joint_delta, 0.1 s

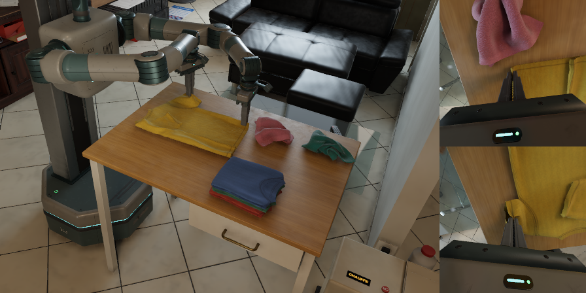R joints 101 -7 -93 97 -81 81 -55, 442 196 813, 0 6 -100, -37 -93 -5, 2. L joints 91 22 -86 71 -93 95 -128, 733 149 791, 1 3 -100, 7 -100 -3, 4. Torso joints 504. Base. Camera 1189 -1152 1728, -31 72 -62, 89 45 7

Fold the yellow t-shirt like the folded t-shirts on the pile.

R508550532542515505427498 L515480495494497517511496 B500500500
